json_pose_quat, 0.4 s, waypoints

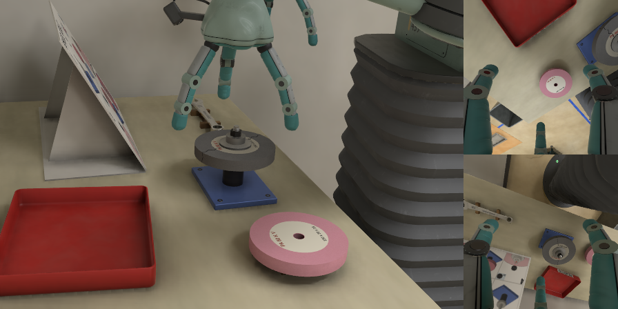R 361 -137 268, -1 0 -100, 0 100 0, 142, tips 0 -82 147, 71 41 147, -71 41 147. L 497 261 247, 0 0 -100, 0 -100 0, 142, tips 0 82 147, 71 -41 147, -71 -41 147. Base. Camera 613 967 493, -15 -90 -40, -99 14 6
{"right": {"position": [0.361, -0.137, 0.268], "rotation": [0.003, -0.001, -1.000, 0.000], "gripper": 0.142, "thumb": [0.000, -0.082, 0.147], "index": [0.071, 0.041, 0.147], "middle": [-0.071, 0.041, 0.147]}, "left": {"position": [0.497, 0.261, 0.247], "rotation": [0.000, 1.000, 0.000, -0.002], "gripper": 0.142, "thumb": [0.000, 0.082, 0.147], "index": [0.071, -0.041, 0.147], "middle": [-0.071, -0.041, 0.147]}, "base": [0.000, 0.000, 0.000]}

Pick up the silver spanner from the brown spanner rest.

{"right": {"position": [0.359, -0.137, 0.269], "rotation": [0.001, -0.001, -1.000, -0.001]}, "left": {"position": [0.495, 0.260, 0.248], "rotation": [0.000, 1.000, 0.000, 0.000]}, "base": [0.039, 0.003, 0.017]}
